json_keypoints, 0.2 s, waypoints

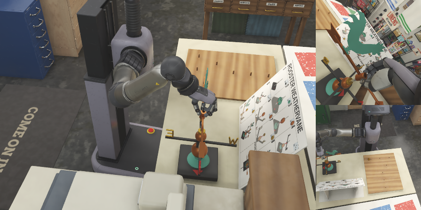R 423 -469 1059, 0 1 -100, 98 20 0, 9, tips 12 28 104, 19 52 105, 5 48 105, -8 36 47. Base. Camera 486 -1252 1799, -19 71 -67, 97 25 -1
{"arm": {"points": [423.2, -470.3, 1178.8, 408.6, -472.4, 1058.8, 437.3, -466.5, 1058.8], "thumb": [12.4, 28.1, 103.8], "index": [19.5, 52.2, 104.9], "middle": [5.4, 47.8, 104.6], "ring": [-8.3, 36.0, 47.1]}, "base": [0.0, 0.0, 0.000]}

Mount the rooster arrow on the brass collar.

{"arm": {"points": [420.5, -466.6, 1176.8, 413.2, -471.5, 1056.7, 432.7, -467.4, 1057.0], "thumb": [13.7, 40.2, 99.5], "index": [17.9, 42.5, 101.4], "middle": [5.5, 45.6, 103.6], "ring": [-9.1, 35.7, 46.6]}, "base": [0.8, 0.5, 0.001]}
